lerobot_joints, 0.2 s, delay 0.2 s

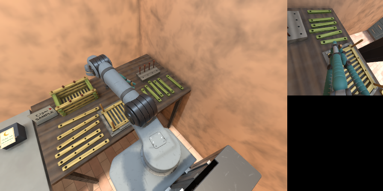R joints 7 -12 77 60 -73 104 56, 551 -184 130, -45 -68 -57, -70 -13 71, 18. Torso joints 856. Base. Camera -1 126 861, 48 -35 -80, -59 -80 0
{"j1.pos": 7.5, "j2.pos": -12.1, "j3.pos": 76.7, "j4.pos": 60.4, "j5.pos": -72.7, "j6.pos": 103.7, "j7.pos": 55.9, "grip.pos": 14, "t1.pos": 856.4, "forward.pos": 0.0, "left.pos": 0.0, "turn_left.pos": 0.0}

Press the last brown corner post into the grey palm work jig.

{"j1.pos": 6.6, "j2.pos": -11.2, "j3.pos": 80.4, "j4.pos": 56.7, "j5.pos": -72.1, "j6.pos": 104.0, "j7.pos": 55.8, "grip.pos": 0, "t1.pos": 856.5, "forward.pos": 0.0, "left.pos": 0.1, "turn_left.pos": 0.0}
